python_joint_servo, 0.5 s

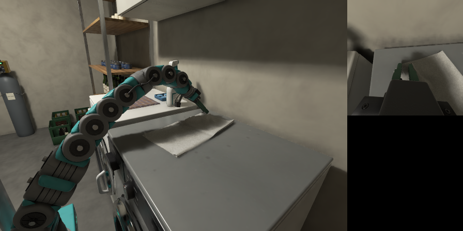R joints 14 12 -11 6 4 25 19, 817 21 878, 69 -15 -71, -20 -98 0, 18. Torso joints 214. Camera 233 -537 1155, 53 77 -37, 83 -56 2
arm.servo_j([0.247, 0.218, -0.191, 0.096, 0.078, 0.432, 0.328])
arm.gripper.move(0.018)
torso.move(0.214)

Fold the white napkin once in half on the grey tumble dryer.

arm.servo_j([0.242, 0.209, -0.193, 0.115, 0.087, 0.414, 0.329])
